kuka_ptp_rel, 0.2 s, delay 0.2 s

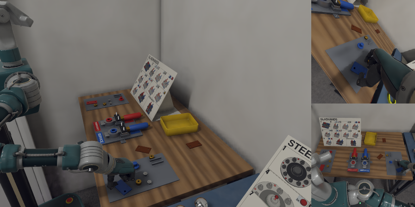R joints 90 126 -103 107 110 -47 -41, 266 -535 908, 0 0 -100, 98 20 0, 23, tips 16 20 107, 17 73 107, 6 43 74, -10 40 66, -21 39 59. Torso joints 681. Base. Camera 51 -1087 1530, 49 74 -46, 83 -56 -1

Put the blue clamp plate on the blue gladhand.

PTP_REL {A1 0.52, A2 -0.68, A3 -2.72, A4 -0.86, A5 0.02, A6 1.99, A7 -1.16}
GRIP(28.1)
SET_thumb({thumb_x -0.9, thumb_y -4.5, thumb_z 0.0})
SET_index({index_x -1.0, index_y 3.9, index_z 0.0})
